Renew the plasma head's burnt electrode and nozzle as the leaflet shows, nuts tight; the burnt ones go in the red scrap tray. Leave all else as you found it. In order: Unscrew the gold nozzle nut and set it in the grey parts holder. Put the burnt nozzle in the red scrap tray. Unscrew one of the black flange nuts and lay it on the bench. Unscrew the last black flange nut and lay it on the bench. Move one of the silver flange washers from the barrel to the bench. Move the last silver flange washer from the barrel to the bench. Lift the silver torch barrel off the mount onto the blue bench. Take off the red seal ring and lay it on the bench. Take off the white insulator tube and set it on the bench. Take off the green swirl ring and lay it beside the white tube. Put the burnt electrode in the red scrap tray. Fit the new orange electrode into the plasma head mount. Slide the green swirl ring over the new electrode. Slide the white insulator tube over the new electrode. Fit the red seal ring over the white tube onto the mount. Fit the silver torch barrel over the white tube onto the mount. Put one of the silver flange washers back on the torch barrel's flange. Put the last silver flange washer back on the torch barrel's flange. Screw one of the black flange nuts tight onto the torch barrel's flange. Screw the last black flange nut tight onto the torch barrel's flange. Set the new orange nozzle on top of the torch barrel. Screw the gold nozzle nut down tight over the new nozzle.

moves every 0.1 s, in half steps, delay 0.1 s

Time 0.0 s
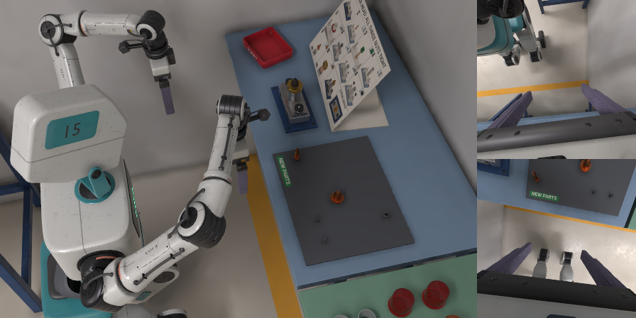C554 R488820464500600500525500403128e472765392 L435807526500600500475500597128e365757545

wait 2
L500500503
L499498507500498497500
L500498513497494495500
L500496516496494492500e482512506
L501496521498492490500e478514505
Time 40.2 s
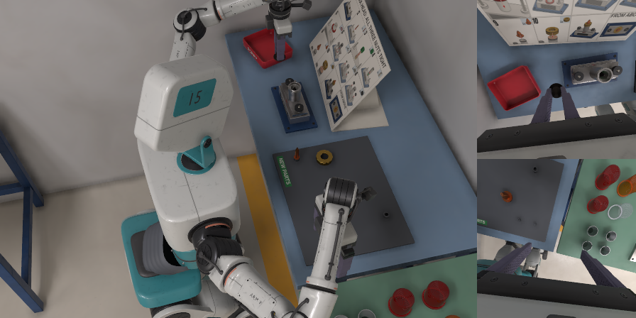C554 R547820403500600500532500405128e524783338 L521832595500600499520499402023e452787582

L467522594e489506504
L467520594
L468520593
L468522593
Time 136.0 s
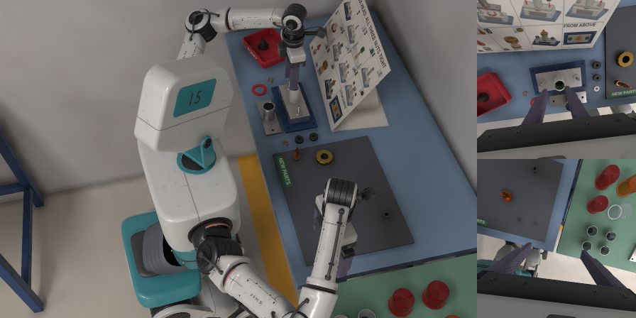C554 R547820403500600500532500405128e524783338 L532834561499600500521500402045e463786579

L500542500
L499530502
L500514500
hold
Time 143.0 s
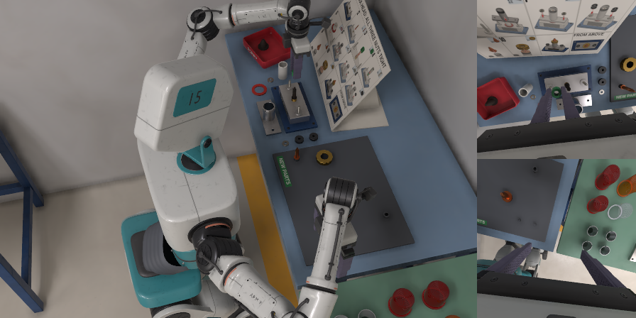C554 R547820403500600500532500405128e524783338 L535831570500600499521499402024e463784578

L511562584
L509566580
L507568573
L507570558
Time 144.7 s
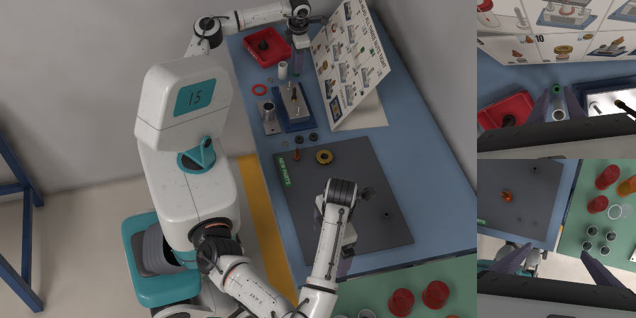C554 R547820403500600500532500405128e524783338 L538854600500600500521500402037e466792580

L491434438
L487446417
L488458405
L489468400
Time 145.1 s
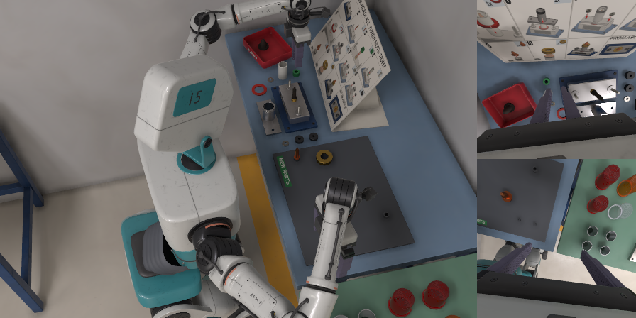C554 R547820403500600500532500405128e524783338 L537837588500600501521501402026e464786579

L489476400e497480495
L489500406e498486496
L490526417
L494550451
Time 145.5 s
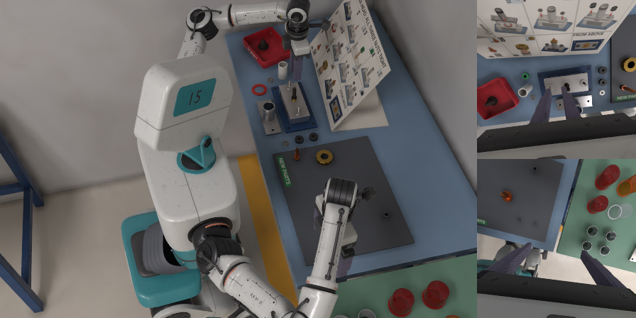C554 R547820403500600500532500405128e524783338 L535832566501600501521501402026e462783578

L498562483
L500556497
L500540500
L500520500
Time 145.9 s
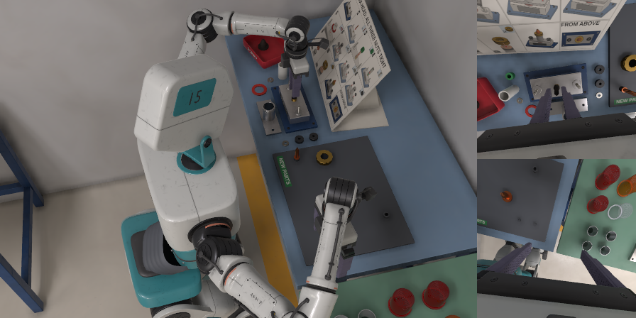C554 R547820403500600500532500405128e524783338 L534842560500600501521501402026e462787580

hold
hold
L500500500500500500474
hold
hold
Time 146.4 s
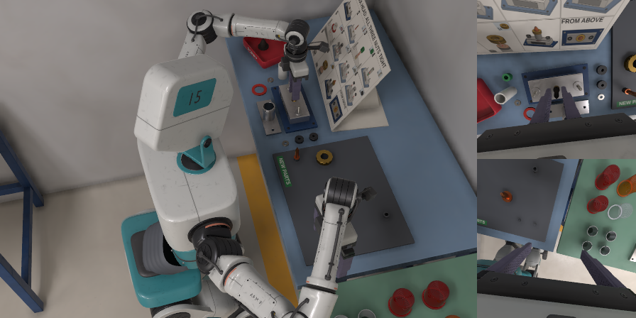C554 R547820403500600500532500405128e524783338 L534846560500600500521500402026e462788580

hold
hold
hold
L500484500
L499468504
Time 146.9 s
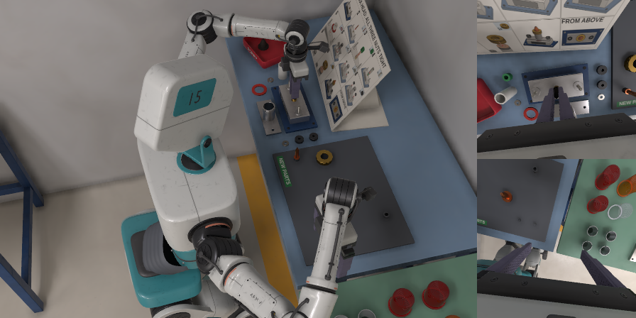C554 R547820403500600500532500405128e524783338 L534846560500600500521500402011e462788580

L495446525
L489434548
L483446574
L481470590e478496505
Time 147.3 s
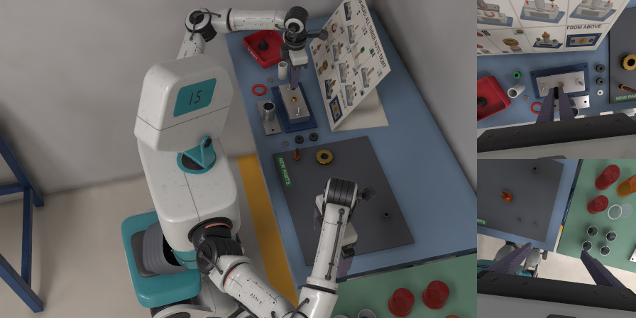C554 R547820403500600500532500405128e524783338 L533836565500600500521500402011e461785580

L479492599e476502507
L478504603
L478512603
L477516600
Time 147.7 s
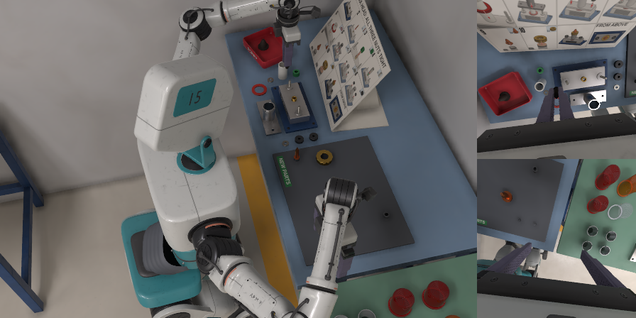C554 R547820403500600500532500405128e524783338 L528832586500600499521499402011e456786581

L479514602
L478514603
L477518600
L480520597
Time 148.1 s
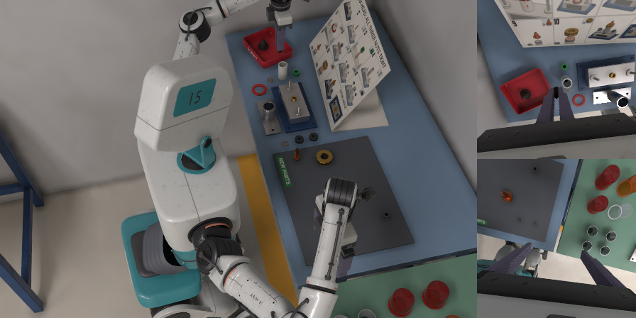C554 R547820403500600500532500405128e524783338 L523835609500600499521499402011e456788582

L485528578
L491536555
L496532530
L500522510
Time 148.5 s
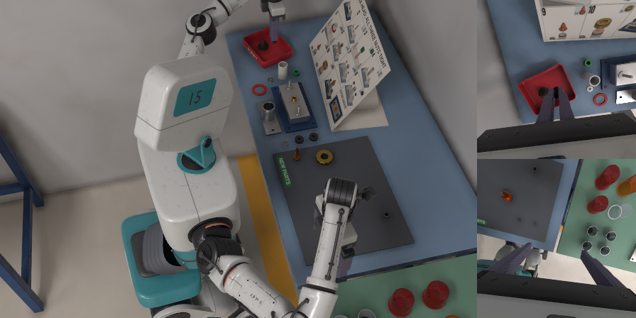C554 R547820403500600500532500405128e524783338 L519841626500600499521499402011e461791581

L500510500
hold
hold
L502524501
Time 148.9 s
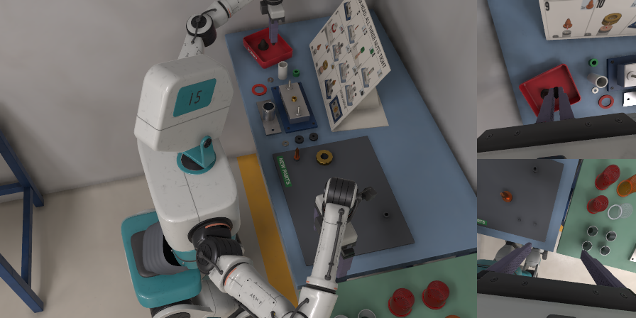C554 R547820403500600500532500405128e524783338 L518844627500600500521500402011e460792582

L502548501
L500552503
L502538501498500499515
L502520501
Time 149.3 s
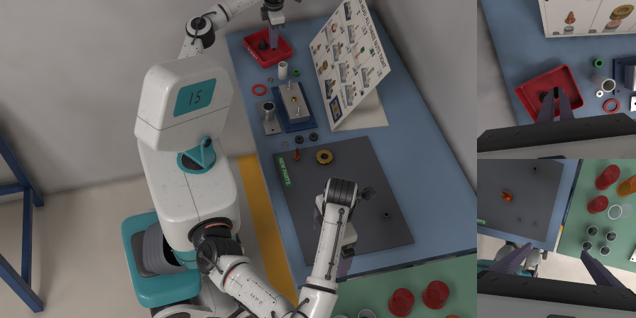C554 R547820403500600500532500405128e524783338 L519851627500600500521500402011e459795583

hold
hold
hold
hold
